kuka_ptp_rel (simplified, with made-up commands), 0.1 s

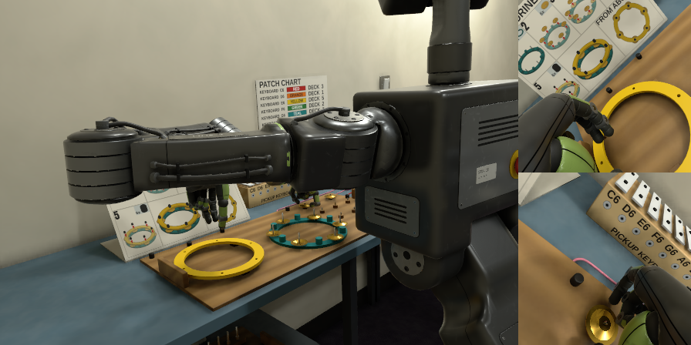R joints 85 30 -105 68 67 -42 42, 654 -165 15, -1 -1 -100, 98 19 -1, 29, tips 16 16 107, 16 78 107, 7 43 74, -9 40 66, -21 39 60. L joints 103 77 -104 137 58 -70 66, 402 268 141, 0 0 -100, -100 0 0, 37, tips 15 -21 124, 24 -73 125, 7 -73 125, -10 -40 66, -21 -39 60. Torso joints 396. Base. Camera -398 610 439, 84 -49 -22, -51 -86 -7

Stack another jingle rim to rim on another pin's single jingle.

R: GRIP(29.6)
L: GRIP(37.6)
